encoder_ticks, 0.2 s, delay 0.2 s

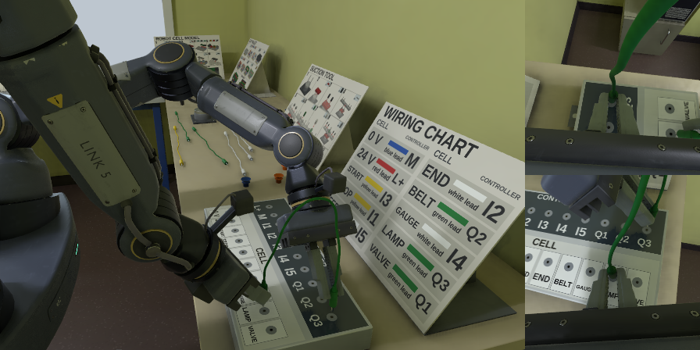R joints -12 33 -14 131 -7 -21 -16, 471 -154 870, 61 21 -77, 31 -95 -1, 11. L joints -4 77 40 61 -31 42 -53, 577 -176 870, 3 -64 -77, -100 -5 0, 11. Torso joints 505. Base. Camera 371 -585 1267, 22 88 -42, 97 -24 0
1914,2428,1885,3534,1973,1810,1871,11,2000,2922,2507,2747,1700,2529,1447,11,505,0,0,2048

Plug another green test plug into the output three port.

1916,2447,1884,3538,1973,1776,1868,0,2006,2931,2509,2747,1701,2523,1439,0,505,0,0,2048
